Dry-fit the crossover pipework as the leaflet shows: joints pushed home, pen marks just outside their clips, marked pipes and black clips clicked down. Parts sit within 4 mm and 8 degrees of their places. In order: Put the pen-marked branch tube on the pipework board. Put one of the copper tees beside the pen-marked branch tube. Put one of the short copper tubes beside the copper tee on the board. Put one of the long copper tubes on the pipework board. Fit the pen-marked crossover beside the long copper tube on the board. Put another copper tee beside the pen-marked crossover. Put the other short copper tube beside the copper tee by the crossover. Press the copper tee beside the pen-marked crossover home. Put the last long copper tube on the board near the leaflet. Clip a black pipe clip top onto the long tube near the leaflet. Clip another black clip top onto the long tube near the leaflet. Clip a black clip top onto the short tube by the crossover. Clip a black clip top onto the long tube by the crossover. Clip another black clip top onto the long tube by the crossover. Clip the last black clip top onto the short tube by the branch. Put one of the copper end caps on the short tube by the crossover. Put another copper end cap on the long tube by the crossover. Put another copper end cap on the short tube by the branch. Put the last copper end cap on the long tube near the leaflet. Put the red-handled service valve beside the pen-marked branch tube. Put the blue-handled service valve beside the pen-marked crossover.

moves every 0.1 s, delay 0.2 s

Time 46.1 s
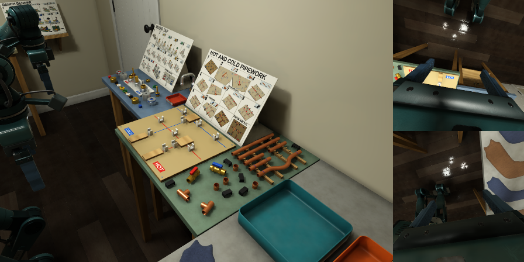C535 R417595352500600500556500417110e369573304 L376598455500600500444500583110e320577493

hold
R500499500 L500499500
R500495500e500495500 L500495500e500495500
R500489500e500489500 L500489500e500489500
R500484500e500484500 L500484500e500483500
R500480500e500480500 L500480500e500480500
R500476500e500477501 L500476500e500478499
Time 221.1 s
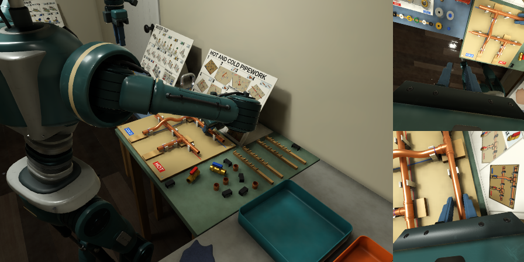C535 R512663485469585543582501557024e528586393 L425582516500600500558500418030e351522507

R502490497
R503488495500501500500
R504487493499502500500
R504488492498505500500
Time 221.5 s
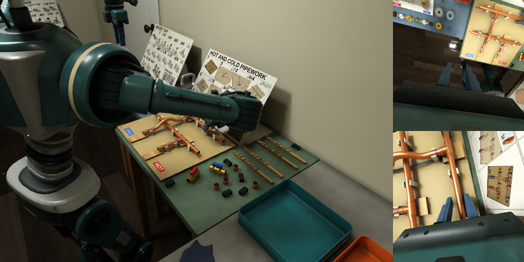C535 R513660484469585543582501557028e529584392 L425582516500600500558500418030e351522507

R505491490497508500500
R506495487495511501500
R507498484494514501500
R507500483493516501500e503489490
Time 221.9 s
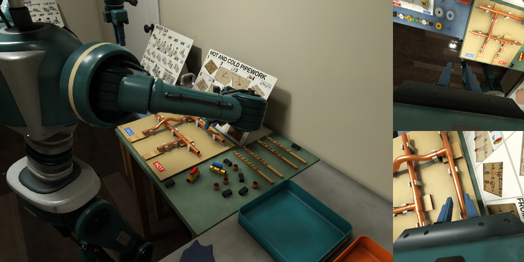C535 R515655481473586543586502551028e530581387 L425582516500600500558500418030e351522507

R506501483493517501504
R506501483493517501500
R507501482493517501500
R507501482492518501500
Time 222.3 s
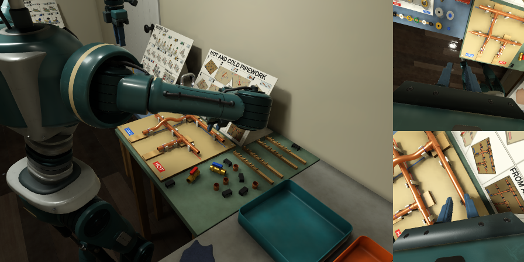C535 R518655474481590540595507529029e532577383 L425582516500600500558500418030e351522507

R506502482492518502500
R506502482493517502500
R507501482493517501500
R507501482493517501500
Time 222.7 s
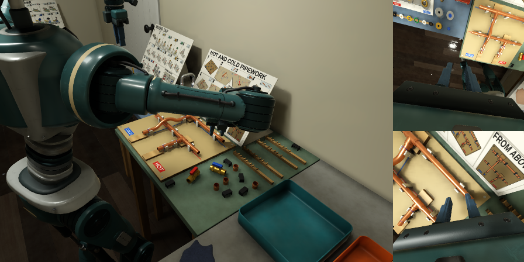C535 R521655466489594534599511502032e532575379 L425582516500600500558500418030e351522507

R507501482493517501500
R506501482492517501500
R506501482492517501505
R506501482493517501500
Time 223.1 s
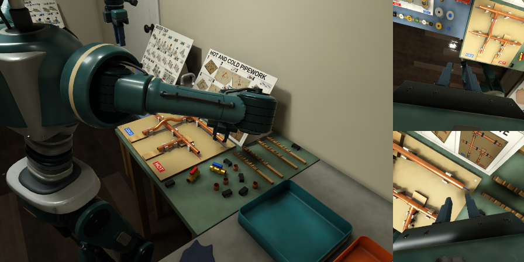C535 R524656458495597526596511475032e532574375 L425582516500600500558500418030e351522507

R506501481493517501500
R506501481493517501500e500495496
R505501482493517501500
R505501482493517501500
